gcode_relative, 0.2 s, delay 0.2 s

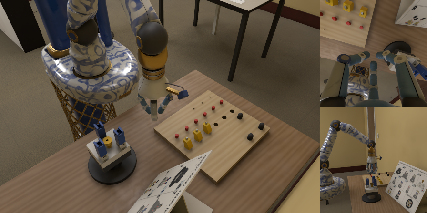R 474 -7 168, -1 -1 -100, -20 -98 1, 18, tips 0 -19 145, 14 8 145, -15 8 144. Base. Camera 873 -322 704, -54 45 -71, 66 75 -2

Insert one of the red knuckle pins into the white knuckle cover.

G91 G1 X8.3 Y15.8 Z-36.9 A-0.1 B0.0 C1.9 S25.4
M100 (thumb) 0.0 -2.9 1.5
M100 (index) 5.5 2.6 1.9
M100 (middle) -4.6 1.6 2.3
